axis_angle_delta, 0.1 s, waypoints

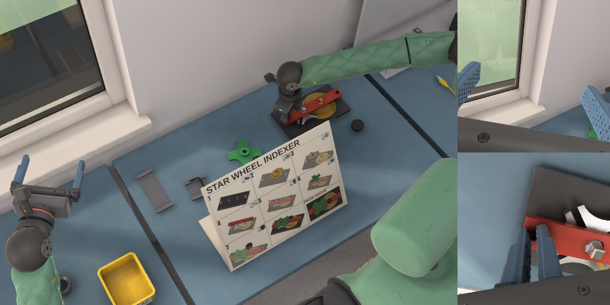R 774 -196 54, 1 0 -100, 47 -88 0, 9. L 661 534 537, 82 -57 -7, -57 -81 -10, 110. Base. Camera -133 554 1647, 47 -27 -84, -52 -85 -1

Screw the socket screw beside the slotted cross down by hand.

right position: -0.1 -0.1 0.1; rotation: 0.03 0.01 -1.00 16.0; gripper: 0.0
left position: 0.0 0.0 0.0; rotation: 0.50 -0.86 -0.11 0.1
base: 0.0 0.1 0.0
